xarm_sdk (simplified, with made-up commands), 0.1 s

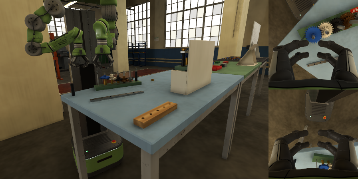R 110 -85 982, 0 0 -100, -12 99 0, 22, tips 18 -19 131, 18 19 130, -18 19 130, -18 -19 130. L 393 5 996, -4 -1 -100, 46 89 -3, 22, tips 18 19 131, 18 -19 131, -18 -19 130, -18 19 130. Base. Camera 1320 -308 1118, -83 48 -27, 51 86 -3
right.set_servo_cartesian([110.4, -84.6, 982.1, 179.8, -0.1, -172.9])
right.set_gripper_position(149)
right.move_thumb(18.0, -19.1, 131.1)
right.move_index(18.4, 19.0, 130.5)
right.move_middle(-18.4, 18.8, 130.3)
right.move_ring(-18.4, -18.8, 130.2)
left.set_servo_cartesian([393.1, 4.5, 995.6, -178.5, -1.8, 152.3])
left.set_gripper_position(150)
left.move_thumb(18.4, 19.1, 130.7)
left.move_index(18.4, -19.1, 130.7)
left.move_middle(-18.4, -18.7, 130.1)
left.move_ring(-18.4, 18.9, 130.1)
base.move(0.0, 0.0, 0.0)

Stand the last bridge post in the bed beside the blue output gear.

right.set_servo_cartesian([120.7, -88.5, 981.7, 179.7, -0.1, -172.4])
right.set_gripper_position(159)
right.move_thumb(18.0, -20.1, 130.1)
right.move_index(18.4, 20.1, 130.5)
right.move_middle(-18.4, 18.9, 130.2)
right.move_ring(-18.4, -19.8, 130.2)
left.set_servo_cartesian([395.1, 13.9, 997.1, -178.8, -1.4, 150.9])
left.set_gripper_position(152)
left.move_thumb(18.4, 19.5, 130.7)
left.move_index(18.4, -19.0, 130.8)
left.move_middle(-18.4, -18.8, 130.0)
left.move_ring(-18.4, 19.1, 130.1)
base.move(0.1, 0.1, 0.0)
